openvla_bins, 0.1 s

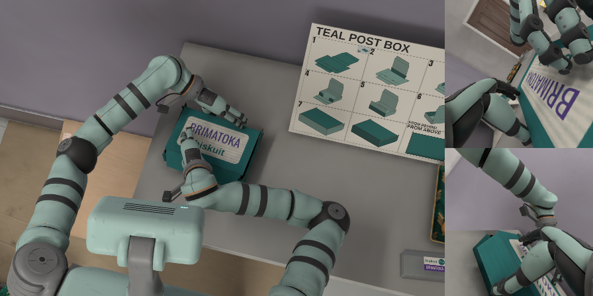R -81 13 1484, -5 7 100, -15 -99 6, 81, tips 16 -9 103, 18 88 105, 4 89 105. L 12 -71 1537, 39 41 82, -81 -27 52, 76, tips 10 5 104, 18 -83 105, 3 -83 106. Base. Camera 1413, 0 -43 -90

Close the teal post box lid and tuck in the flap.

128 125 126 128 128 128 255 127 128 128 128 128 128 128 128 128 128 128 128 128 128 128 237 129 128 128 128 128 128 128 128 128 128 128 128
